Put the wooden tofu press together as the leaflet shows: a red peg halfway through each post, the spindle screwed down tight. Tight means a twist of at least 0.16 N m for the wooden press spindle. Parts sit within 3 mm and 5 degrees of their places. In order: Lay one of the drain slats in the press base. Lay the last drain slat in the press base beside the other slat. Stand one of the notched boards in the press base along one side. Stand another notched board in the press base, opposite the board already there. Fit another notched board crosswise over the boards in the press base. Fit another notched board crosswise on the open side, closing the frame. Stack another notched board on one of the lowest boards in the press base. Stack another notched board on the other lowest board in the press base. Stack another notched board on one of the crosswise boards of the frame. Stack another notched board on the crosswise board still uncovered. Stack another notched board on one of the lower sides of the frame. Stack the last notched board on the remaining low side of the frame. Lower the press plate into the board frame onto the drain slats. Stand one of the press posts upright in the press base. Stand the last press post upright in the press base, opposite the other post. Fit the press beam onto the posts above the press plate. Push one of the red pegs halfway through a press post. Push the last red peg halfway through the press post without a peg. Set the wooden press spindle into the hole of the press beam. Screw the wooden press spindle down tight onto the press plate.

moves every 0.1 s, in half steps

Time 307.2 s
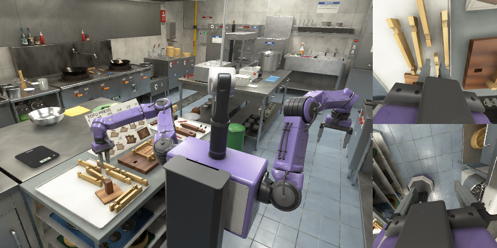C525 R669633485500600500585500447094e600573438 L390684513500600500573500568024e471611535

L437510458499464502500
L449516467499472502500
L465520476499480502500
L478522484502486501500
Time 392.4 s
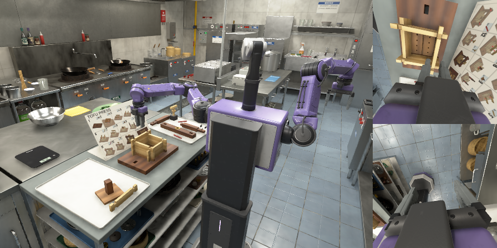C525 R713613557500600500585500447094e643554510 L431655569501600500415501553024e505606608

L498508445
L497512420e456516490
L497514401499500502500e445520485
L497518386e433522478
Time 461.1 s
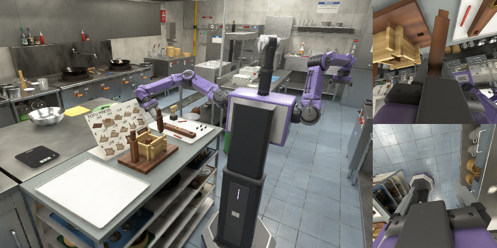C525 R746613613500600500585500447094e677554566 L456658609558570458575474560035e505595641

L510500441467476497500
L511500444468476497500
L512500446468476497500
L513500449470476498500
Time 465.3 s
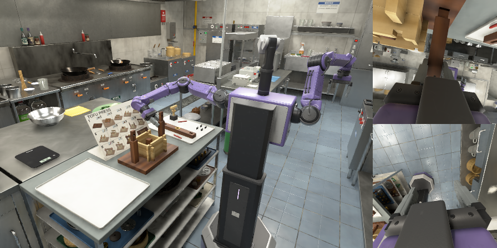C525 R746613613500600500585500447094e677554566 L460662592574551455552501586035e497606635

L500504500
L501506498
L501508498
L501512498
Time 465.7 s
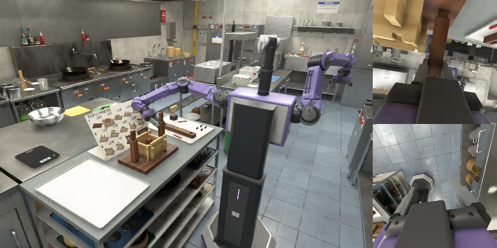C525 R746613613500600500585500447094e677554566 L460663592574550455552500586035e497606635

L501514498
L501518498
L500514496
L501512498
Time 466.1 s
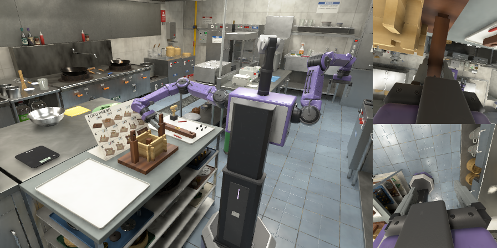C525 R746613614500600500585500447094e677554566 L460665591574551455552500586035e496607634

L501510498
L501510498497500501500
L501510498
L499510497
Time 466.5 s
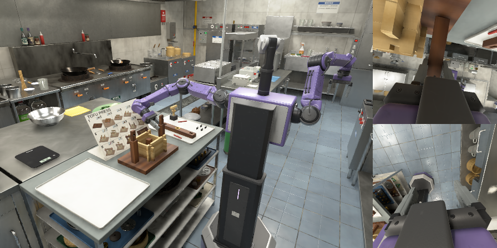C525 R746613613500600500585500447094e677554566 L460667592574551455552501586035e496608634

L499508497
hold
hold
hold
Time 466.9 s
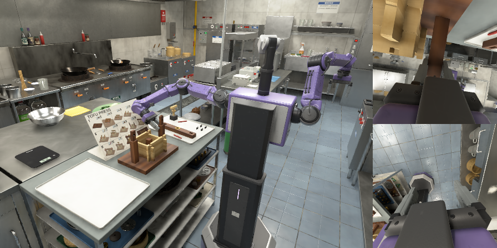C525 R746613613500600500585500447094e677554566 L460668591574551455552500586035e496608633

L501502498
L501504498
L501506498
L501508498
L501510498
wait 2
L501512498
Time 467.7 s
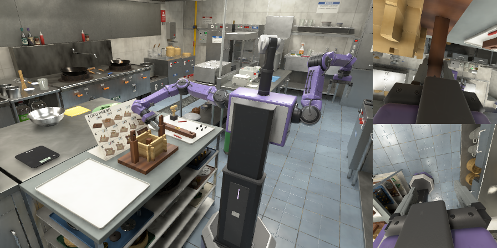C525 R747613613499600500585501447094e677554566 L460668591574551455552500586035e496609633

L501514498
L501516498
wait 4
L501512498
L501508498
L501504498
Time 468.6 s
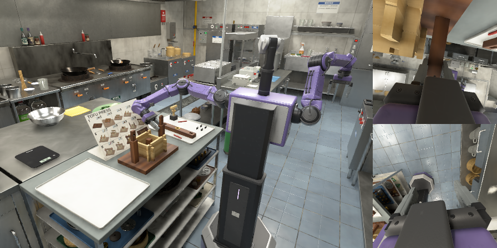C525 R747613613499600500585501447094e677554566 L460668591574551455552500585035e496609633

L501500498
L501496498
L501494498
L501492498
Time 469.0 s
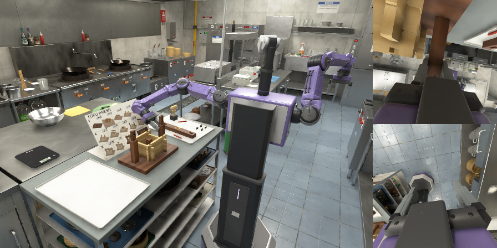C525 R746613614500600500585500447094e677554566 L460668591574551455552500586035e496608634

hold
hold
hold
hold
L501502498
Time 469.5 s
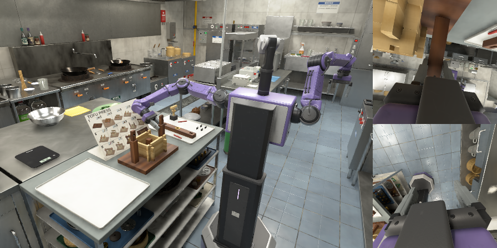C525 R746613614500600500585500447094e677554566 L460667591574551455552500586035e496608634

L501504498
hold
hold
L499502497
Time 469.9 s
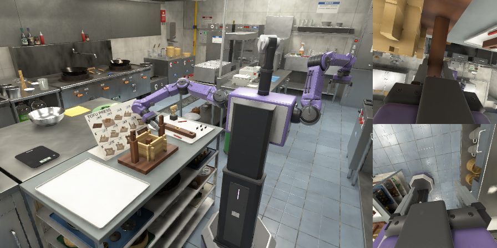C525 R746613614500600500585500447094e677554566 L460668592573551455552501586035e496608634

hold
hold
hold
L501500498497500501515
hold
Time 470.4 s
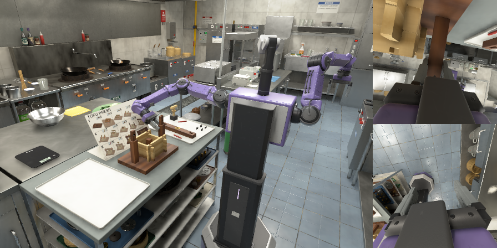C525 R746613614500600500585500447094e677554566 L460668591574551455552500586035e496608634

hold
L500500500500500500500
hold
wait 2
L497500501
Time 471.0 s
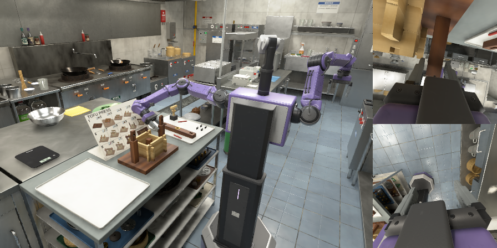C525 R746613613500600500585500447094e677554566 L460668591574551455552501586050e496608634

L492498503501500503500
L485496509504500506500
L479492513505498509500
L472490519509498510500
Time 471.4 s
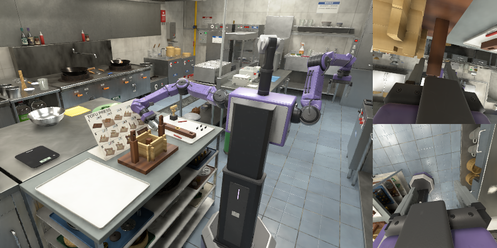C525 R746613613500600500585500447094e677554566 L458667592572553456551501586050e496609633

L466488524510498513500
L466488529513500514500
L470488530515500515500
L482494532519502517500
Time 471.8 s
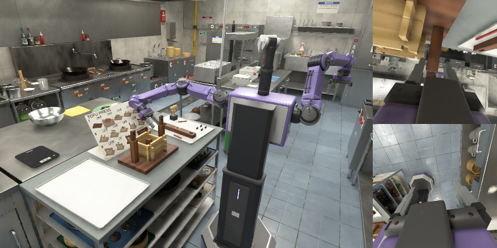C525 R746613613500600500585500447094e677554566 L452665597568562461551499586050e495609632

L493500532523506518500
L507506535525508517500
L516512539529510519500
L523516543529510519500
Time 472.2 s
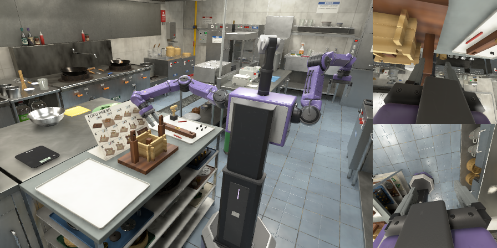C525 R746613613500600500585500447094e677554566 L452666603559574468555492583050e499603637

L527520544529512519500
L531522550528510521500
L533524555528506521516
L537528561525502522500
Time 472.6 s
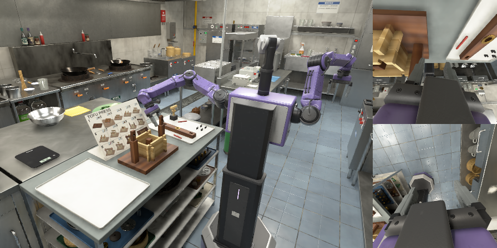C525 R746613613500600500585500447094e677554566 L457670612547586479561485578056e508595644

L542532566521500522500e563472540
L548536571516496524500e571476543
L552538577511494524500e577478544
L554538577507492525500e581480539
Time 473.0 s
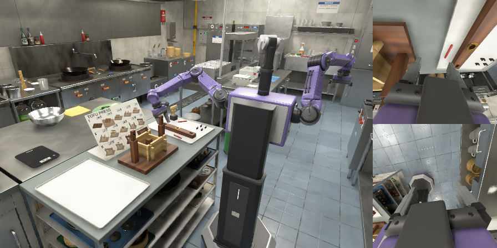C525 R746613613500600500585500447094e677554566 L464675623536593489562485577066e520590652

L555538576505492524500e585484536
L555538576504492526500e590488534
L555538574506494527500e592490529
L555538569506496527500e592494524
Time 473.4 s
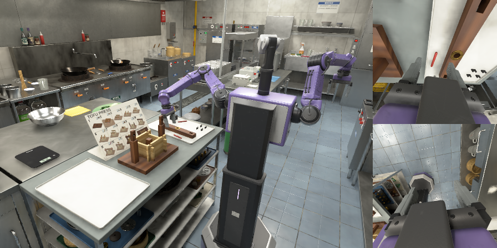C525 R746613613500600500585500447094e677553566 L475683638520598494560493580066e536588658

L553536564508498527500e590496519
L544530554507500525500e580498512
L538524544508500521500e567498507
L526516531506500516500
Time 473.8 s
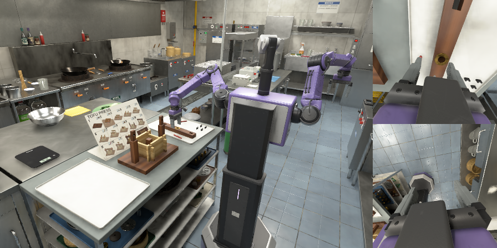C525 R747613613500600500585500447094e677554566 L483689648504600498560499580066e550588661

L517510520505502509500
L509506510502502505500
hold
hold
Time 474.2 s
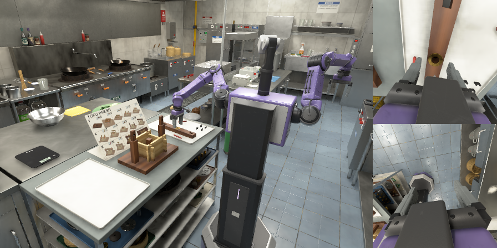C525 R746613613500600500585500447094e677554566 L485690651500600500561500579066e554588661

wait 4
L497500501
hold
hold
hold
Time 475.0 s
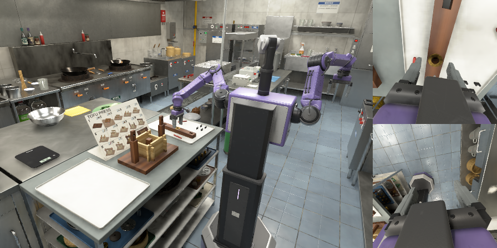C525 R746613613500600500585500447094e677554566 L485690651500600500561500579066e554588661

L500502500
L500508500
L502516501
L502522501
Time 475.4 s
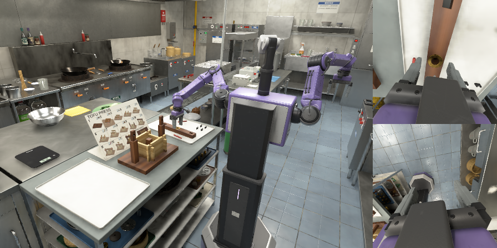C525 R746613613500600500585500447094e677554566 L485692651500600500561500579066e554588661

L502528501
L502532501
L503532499
L504530500
